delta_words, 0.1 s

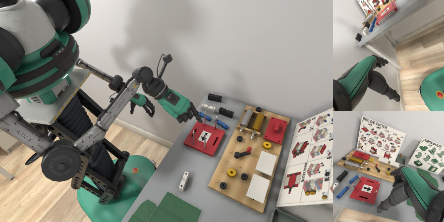R 18 564 519, 19 95 25, 78 0 -62, 72, tips 15 -12 123, 15 106 124, 6 43 74, -10 40 67, -22 39 60. L -216 835 790, 0 100 0, -97 0 23, 96, tips 15 12 123, 21 -106 124, 4 -106 125, -13 -107 122, -28 -104 102. Base. Camera 1579, -7 72 69, 100 9 0

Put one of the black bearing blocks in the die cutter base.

R away 1 tipaway 0 close 1t500500500i500500500m500500501r500500500l500500500 L away 1 tipaway 0 B540523570
